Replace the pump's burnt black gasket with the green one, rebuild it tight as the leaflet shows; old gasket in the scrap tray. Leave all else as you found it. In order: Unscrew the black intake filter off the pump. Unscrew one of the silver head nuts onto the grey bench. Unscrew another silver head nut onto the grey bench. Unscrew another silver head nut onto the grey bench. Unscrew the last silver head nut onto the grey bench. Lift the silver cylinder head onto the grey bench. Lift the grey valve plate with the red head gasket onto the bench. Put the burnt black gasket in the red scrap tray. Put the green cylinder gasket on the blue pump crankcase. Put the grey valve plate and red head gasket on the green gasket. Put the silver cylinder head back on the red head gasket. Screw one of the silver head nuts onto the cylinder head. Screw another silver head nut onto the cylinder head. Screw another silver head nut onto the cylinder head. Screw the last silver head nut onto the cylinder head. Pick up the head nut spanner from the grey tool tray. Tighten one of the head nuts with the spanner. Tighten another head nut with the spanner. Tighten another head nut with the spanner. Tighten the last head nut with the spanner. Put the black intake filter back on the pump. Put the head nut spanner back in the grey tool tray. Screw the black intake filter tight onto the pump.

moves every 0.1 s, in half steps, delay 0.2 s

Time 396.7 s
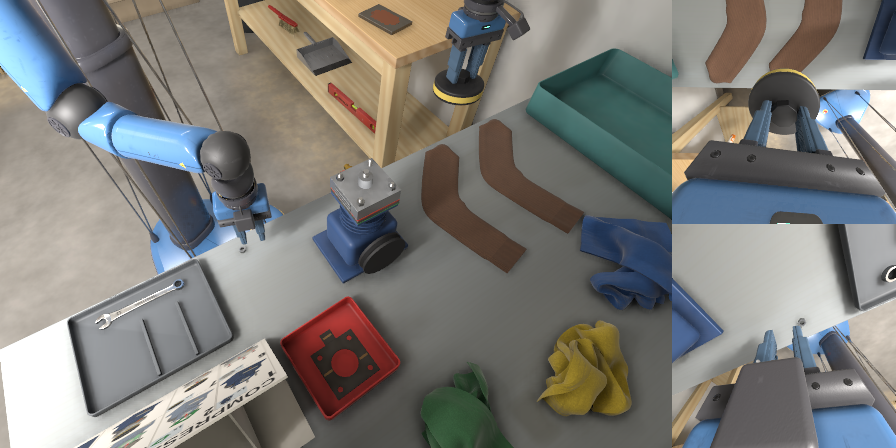C555 R454672358500600500407500465026e382615393 L567624429500600500407500463036e494577461

R488514503500488500500
R498500501500498500500
hold
R500502500
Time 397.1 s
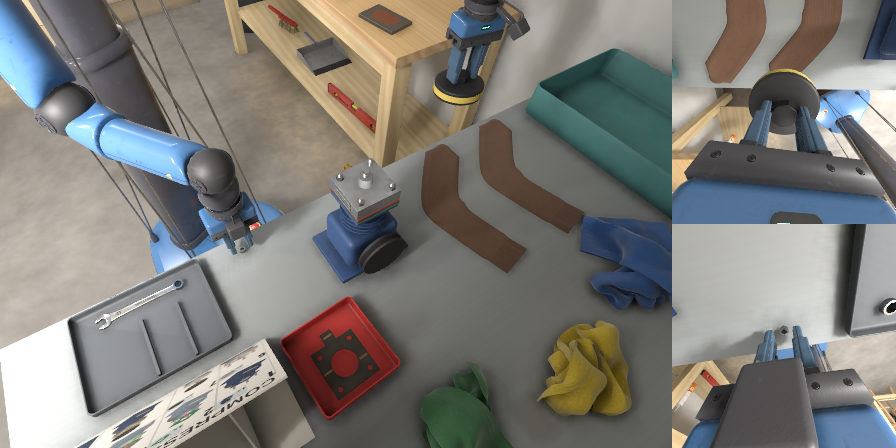C555 R449677359500600500414500449026e377615394 L567624429500600500407500463036e494577461

R498514501
R497524502
R497522502
R498516501
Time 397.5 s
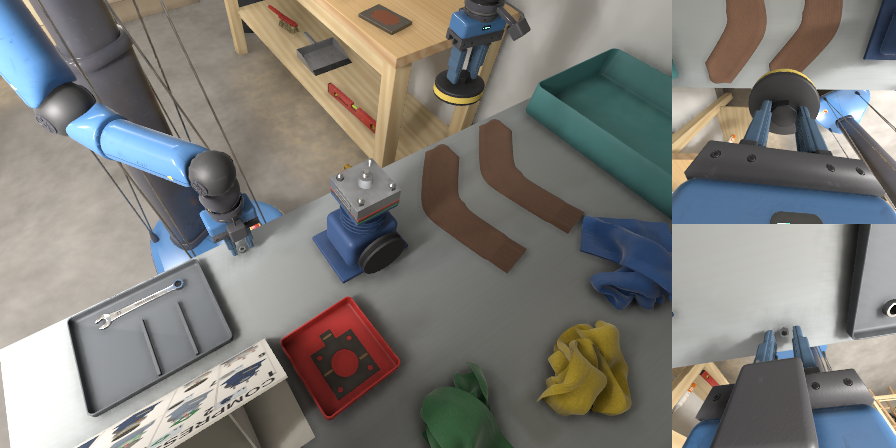C555 R449680359500600500414500449026e377615394 L567624429500600500407500463036e494577461

R500508500
hold
R500500500
R500500500500500500474
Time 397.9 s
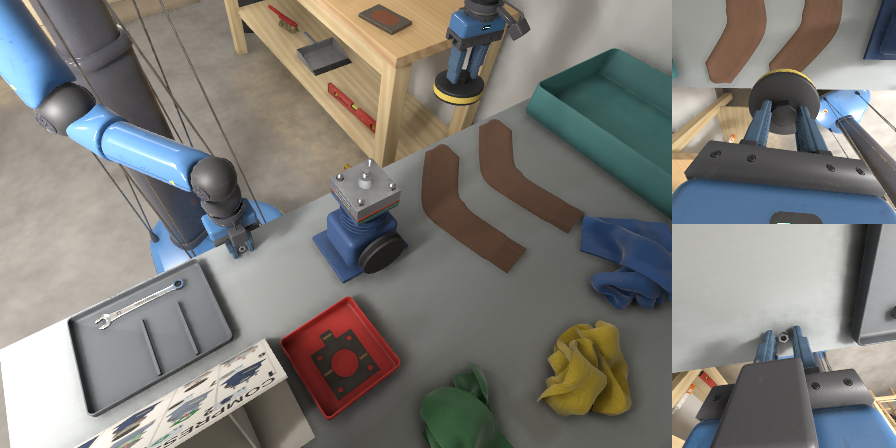C555 R449683359500600500414500449026e377615394 L567624429500600500407500463036e494577461

hold
hold
hold
hold
hold
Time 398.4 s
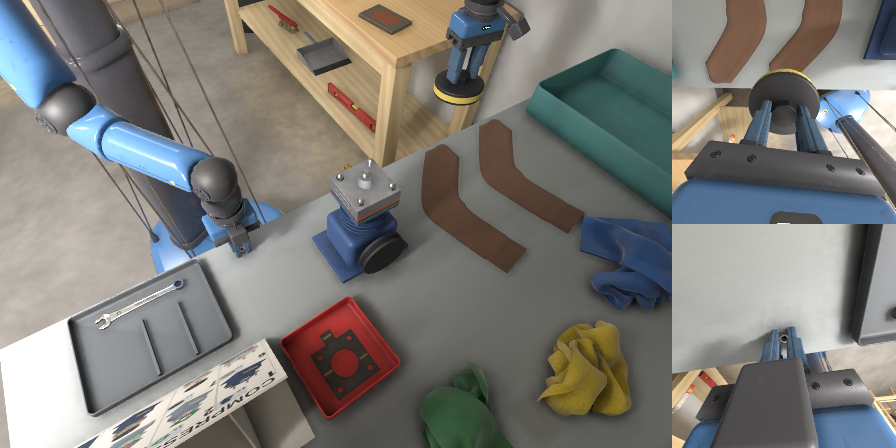C555 R449683359500600500414500449012e378615394 L567624429500600500407500463036e494577461

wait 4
R498498501
hold
hold
hold
R511468502500476500500
R526434507500448500500
R540422510500428500500
R547422510500414500500
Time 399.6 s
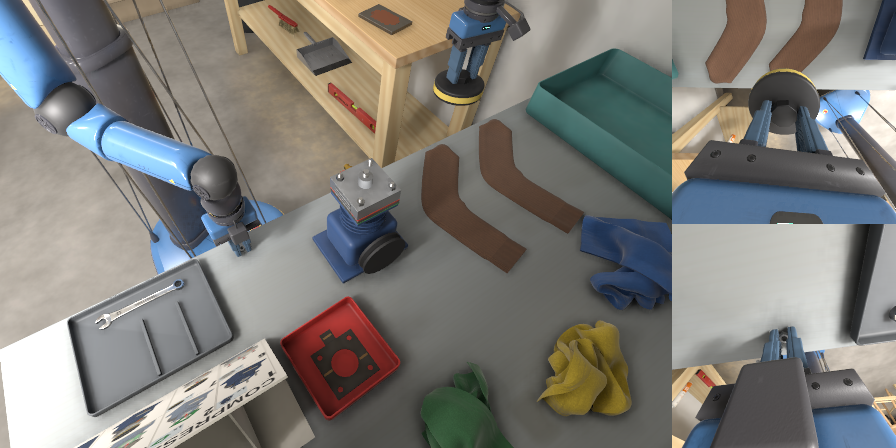C555 R450678359500600500422500438012e379615394 L567624429500600500407500463036e494577461

R551420512500406500500
R551420512501404502500
R551420512501404502500
R553420511499406498500
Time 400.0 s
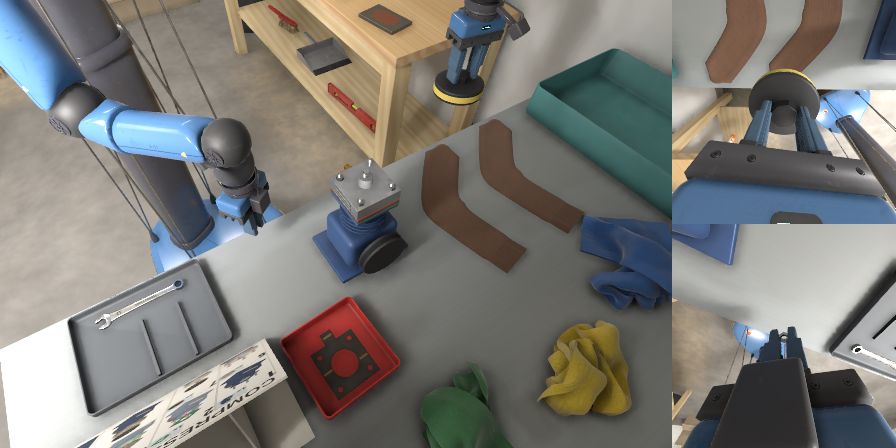C555 R461660362500600500477500403012e389613391 L567624429500600500407500463036e494577461

R553420511495406492500
R554422510491404487500
R558428512488404486500
R564436513487406487500
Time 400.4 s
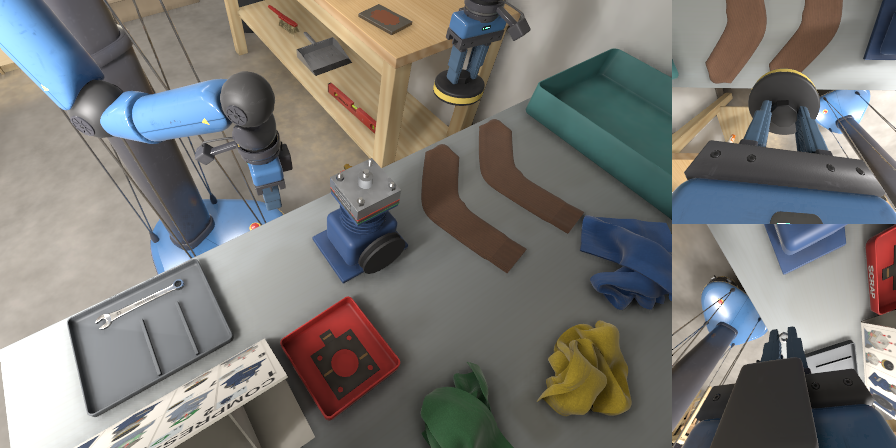C555 R473642364505600498549496413012e400610389 L567624429500600500407500463036e494577461

R570448516488406493500
R575460516489406502500
R580474520492406510500
R584484522495406515500
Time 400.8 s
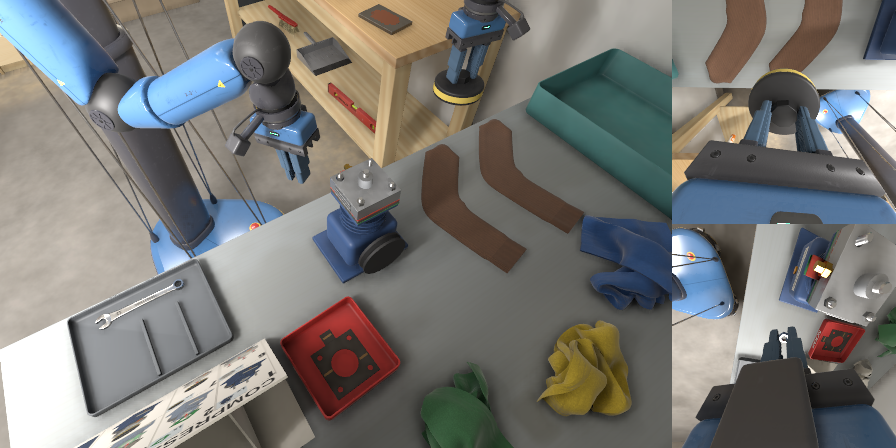C555 R488629367513599496594486468012e413604388 L566624429500600500407500463036e494577461

R586490522497404517500
R584494522500408514500
R567500518501426509500
R548508511499448503500
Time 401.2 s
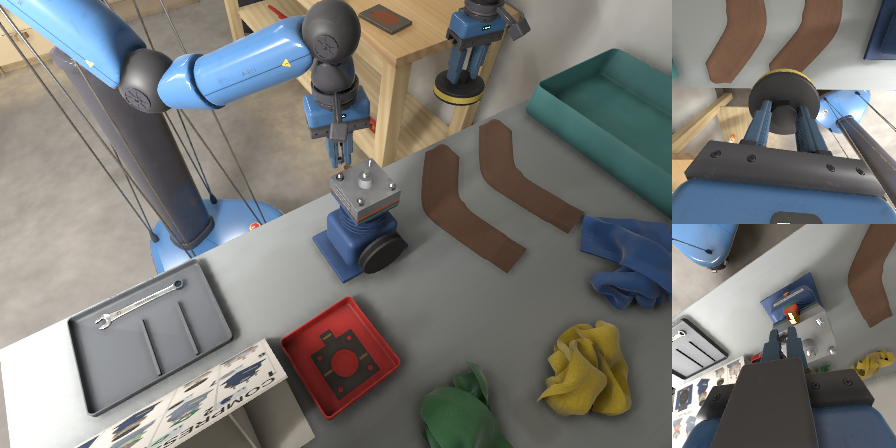C555 R507626372502600499592498540012e433589387 L567624429500600500407500463036e494577461

R525508505499472498500
hold
hold
hold
